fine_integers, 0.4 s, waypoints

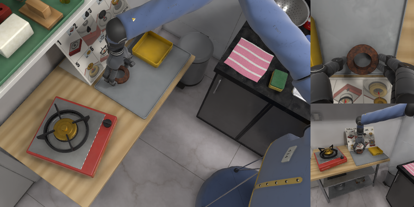R 899 -184 47, 0 1 -100, 18 98 1, 85, tips 0 -54 177, 15 53 178, -15 54 178. Base. Camera 502 388 1262, 14 -38 -91, -90 -43 4
89876,-18421,4713,-2860,-31283,-213,8522,0,-5429,17653,1517,5312,17822,-1517,5375,17811,0,0,0

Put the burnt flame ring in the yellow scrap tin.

88237,-23009,9086,-6331,-30777,-180,7034,0,-3729,17461,1517,3780,17714,-1517,3919,17708,-19,-16,-1
